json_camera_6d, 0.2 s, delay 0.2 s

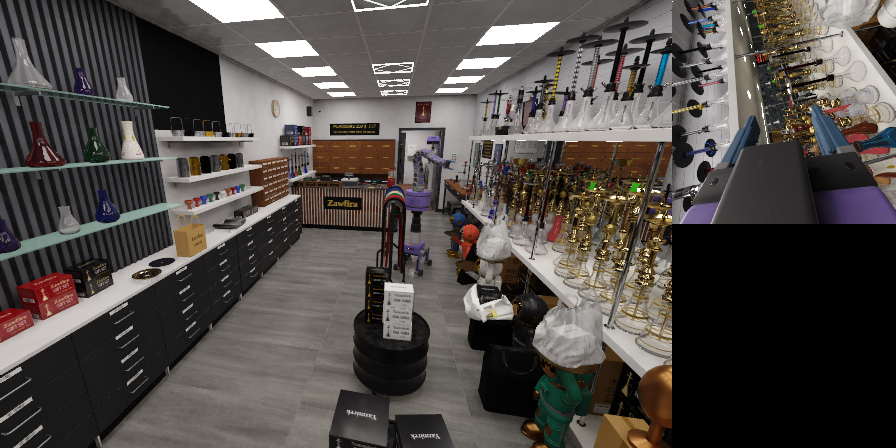R 1387 -691 3486, 44 37 -82, -5 92 39, 75. Base. Camera 1003, -1 -96 -27
{"arm": {"position": [1.387, -0.691, 3.486], "rotation": [-0.896, 0.129, -0.425, -0.052, 0.920, 0.388], "gripper": 0.075}, "base": [0.000, 0.000, 0.000]}

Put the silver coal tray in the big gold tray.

{"arm": {"position": [1.387, -0.690, 3.485], "rotation": [-0.895, 0.131, -0.426, -0.051, 0.920, 0.389], "gripper": 0.075}, "base": [0.022, 0.060, 0.032]}
